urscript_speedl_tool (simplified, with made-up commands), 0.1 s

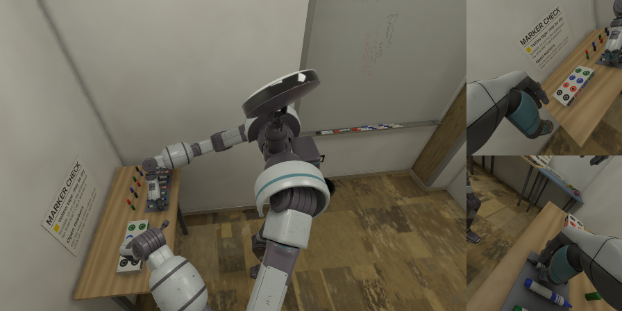R -501 1230 891, 0 100 0, 9 0 -100, 9, tips 21 46 153, 34 75 155, 9 75 154. L -415 970 440, -1 100 -1, 96 0 -28, 40, tips 21 -28 153, 34 -88 154, 9 -88 154. Base. Camera 2056, -3 69 72, 100 5 0

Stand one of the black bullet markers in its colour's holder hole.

right: speedl(in_tool([0.001, 0.002, -0.043, 0.00, 0.00, 0.00]), a=5)
right: rq_move(255)
right: set_thumb([0.000, 0.000, 0.000])
right: set_index([0.000, 0.000, 0.000])
right: set_middle([0.000, 0.000, 0.000])
left: speedl(in_tool([0.000, 0.000, 0.000, 0.00, 0.00, 0.00]), a=5)
left: rq_move(169)
left: set_thumb([0.000, 0.000, 0.000])
left: set_index([0.000, 0.000, 0.000])
left: set_middle([0.000, 0.000, 0.000])
set_base([0.000, 0.000, 0.00])
